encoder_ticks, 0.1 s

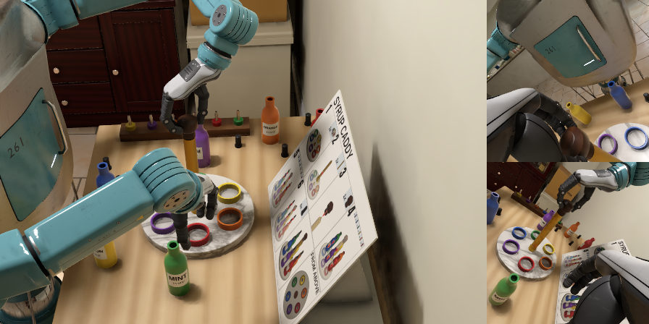R joints 92 43 -76 89 110 -71 -40, 510 -146 247, 0 0 -100, 11 99 0, 59, tips 15 10 124, 21 84 125, 4 84 125. L joints 107 34 -96 88 136 -87 -85, 418 114 261, -1 -1 -100, 75 66 -1, 33, tips 14 -21 124, 23 -69 125, 6 -69 125. Torso joints 325. Base. Camera 790 -874 1026, -20 74 -64, 97 23 -4
3093,2536,1181,3059,3295,1235,1594,59,15,10,124,21,84,125,4,84,125,3265,2430,956,3055,3596,1063,1076,33,14,-21,124,23,-69,125,6,-69,125,325,0,0,2048

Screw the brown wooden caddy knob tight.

3096,2535,1182,3060,3295,1233,1597,60,15,10,124,21,84,125,4,84,125,3271,2414,951,3037,3599,1031,1041,18,15,-33,121,22,-59,123,6,-61,122,323,0,0,2048
